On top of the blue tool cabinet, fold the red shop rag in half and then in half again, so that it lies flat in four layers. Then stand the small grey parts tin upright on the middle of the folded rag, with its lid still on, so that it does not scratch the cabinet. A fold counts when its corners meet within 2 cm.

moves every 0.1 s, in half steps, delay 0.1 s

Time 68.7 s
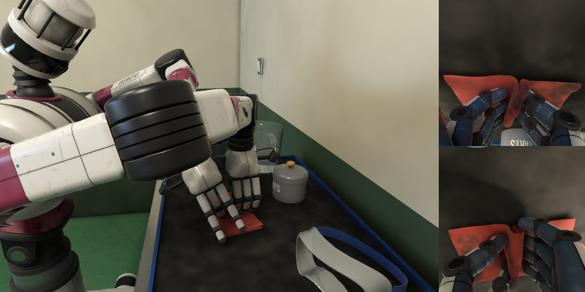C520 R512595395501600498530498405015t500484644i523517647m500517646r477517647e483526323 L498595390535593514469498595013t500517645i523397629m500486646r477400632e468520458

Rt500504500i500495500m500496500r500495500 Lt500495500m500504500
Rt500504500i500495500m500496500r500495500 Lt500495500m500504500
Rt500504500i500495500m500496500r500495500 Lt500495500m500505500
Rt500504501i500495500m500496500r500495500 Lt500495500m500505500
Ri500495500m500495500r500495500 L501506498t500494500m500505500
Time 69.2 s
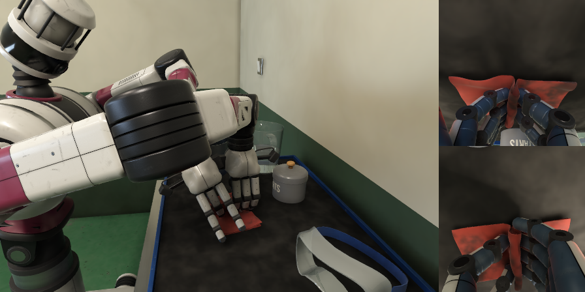C520 R512595395500600498530498405005t500489644i523510647m500512646r477510647e483526323 L498595390535593514469498595003t500512645i523397629m500491647r477397629e468520458

Rt500499500i500494500r500495500 Lm500506499
Ri500494500m500494500r500494500 Lt500497499m500503499
Ri500494499m500498499r500494499 Lt500493497i500501501m500509496r500501500
Rt500505499i500499499m500497499r500499499 Lt500490496i500504503m500514494r500503503
Rt500509497i500499498m500496498r500498498 Lt500487494i500507506m500517492r500506505
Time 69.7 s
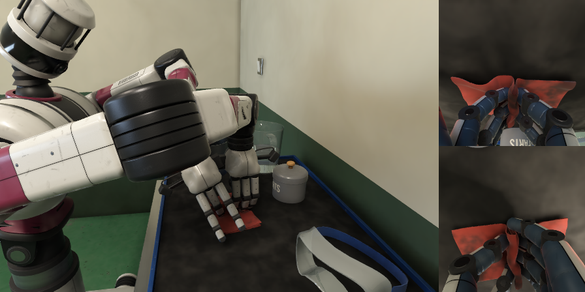C520 R512594395501600497530497405004t500488645i523503647m500510647r477504647e483526323 L498594390535593514469497595002t500511646i523397629m500492648r477398630e468519458

Rt500511496i500498498m500494498r500497498 Lt500488495i500507506r500506505
Li500506505r500506505
Li500506505r500506505
Li500506505r500507505
Lr500507505
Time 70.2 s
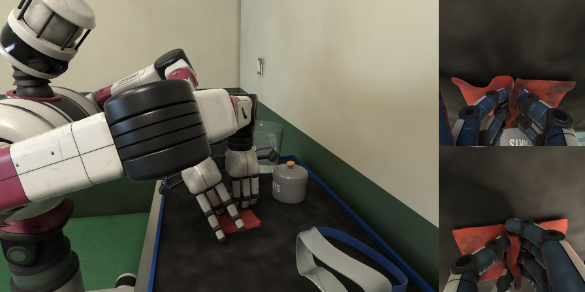C520 R511594395501600497530497405003t500491645i523501645m500511647r477504647e483526323 L498595390535593514469497595001t500511646i523406636m500493647r477405636e468519458

L501504498r500504503
R501504498 L501502498i500503502r500504502
R501502498 L501500498i500503502r500502501
R503500500 L501498498i500503502r500501500
Lm500515493r500503502
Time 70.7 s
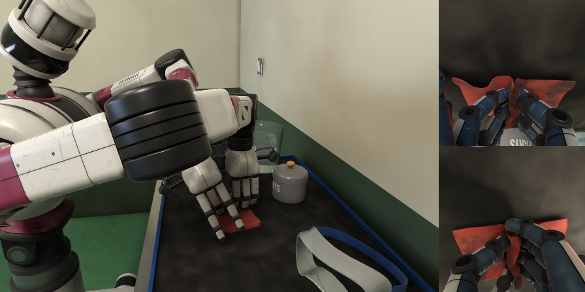C520 R512594395500600497530497405003t500491645i523501645m500511647r477504646e483526323 L498594390535593514469498595001t500511646i523411640m500493647r477413641e468519458

Lt500491496m500511495r500504502
L500500500t500493497i500499499m500509496r500502501
Li500497498r500498499
L500500500r500498498
R501498498t500508497 L501496498m500508497r500497498
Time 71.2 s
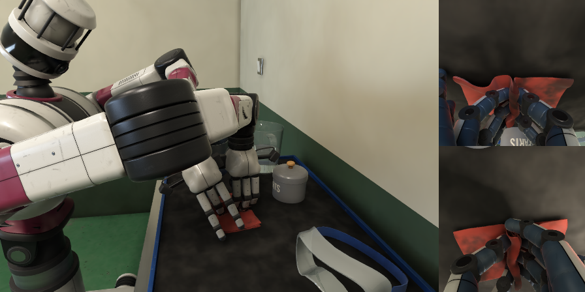C520 R512594395500600497530497405003t500491644i523501645m500511647r477504647e483526323 L498594390535593514469498595001t500511646i523412640m500493647r477415642e468519458

R500490497i500500499m500494498r500497499 L501488498498500499500i500497498r500497498
R503476492498500499500t500507498 L502476494494500498500i500497498
R504462488t500507497i500501500 L501464488490500497500i500497497r500497498
R507454478497500498500i500500501 L506456479490502497500i500496497
R510452467494500498500 L508454469490502497500
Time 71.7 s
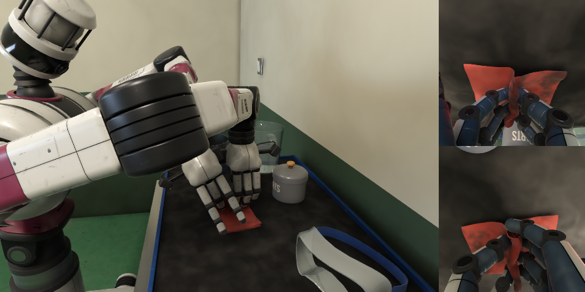C520 R512589394501600497530497405003t500492645i523501645m500512648r477503647e482523322 L499589388536593510469502595001t500511646i523407637m500493647r477411640e467517459

R512456461491500498500 L512456461490500497500r500499499
R514460458491500498500 L514460455492500497500
R515464454491502498500 L515464454492500497500
R516464452490500497500 L513464452490500497500
R515466456491500496500 L514466455491500498500
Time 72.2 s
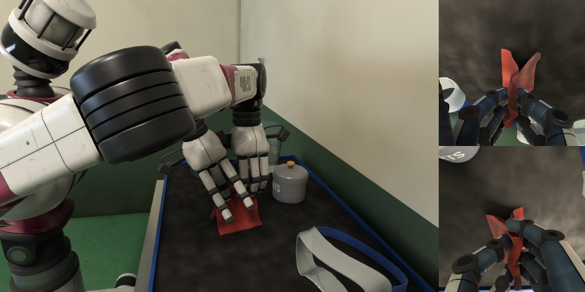C520 R515577383503599490530490405003t500492645i523501646m500512648r477503647e479518317 L502577378539592502470511595001t500511646i523405636m500493647r477410638e465514454

R512468461492500497500 L513468460492500497500
R508478469494500498500 L508476469
R507486480496500499500 L507486480497500498500
R504492491 L504492491
hold
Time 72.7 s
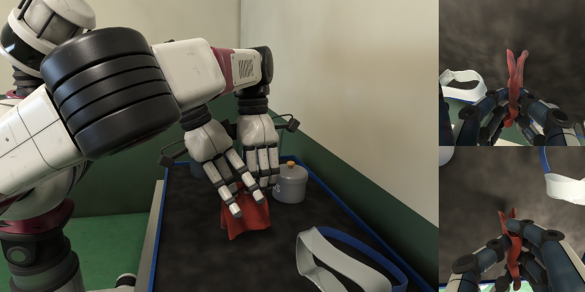C520 R518570374505599484530483406003t500492645i523501646m500512648r477503647e476515314 L505570369540591497470516594001t500511646i523405636m500493647r477410638e464514448

Lt500493498
hold
hold
hold
hold
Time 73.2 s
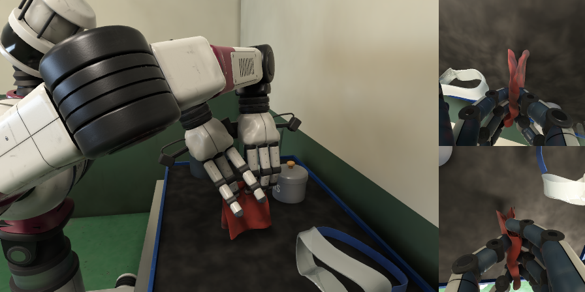C520 R519570373505599484530483406003t500492645i523501646m500512648r477503647e476514314 L505570368541591497470517594001t500511646i523405636m500492648r477410638e464513448

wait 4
R501502508502500501500 L501502508502500501500
R501502518506500502500 L501502518503500502500
R502504534510500503500 L500504533509500504500
R502504547514502505500 L501506546514500505500
R502506554516502505500 L500508553516502505500
R501510556516500505500 L501510556516500505500t500493497
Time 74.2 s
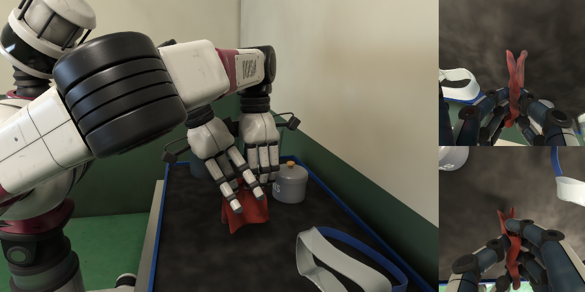C520 R519570380503599490530490405003t500492645i523501646m500512648r477503647e477516317 L505570375538592502470510595001t500511646i523405636m500492648r477410638e464513451

R500516543513500502500 L500518543514500505500m500510496r500501501
R501524528509500502500 L498526529508500503500t500492496i500501501m500511495r500503502
R501530516 L499530514t500491496i500502501m500512495r500505503
R500532507 L500532507t500493497m500509496r500504502
R499530502 L499530502m500510496r500501501
